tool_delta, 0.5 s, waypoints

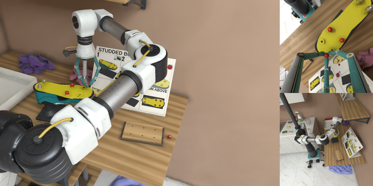R -184 634 895, 0 100 -1, -3 1 100, 14, tips 0 -12 198, 13 7 199, -11 7 199. Camera 840, 5 60 80, 100 -8 0

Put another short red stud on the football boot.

R515520505499500481486t500514495i478489490m519490492
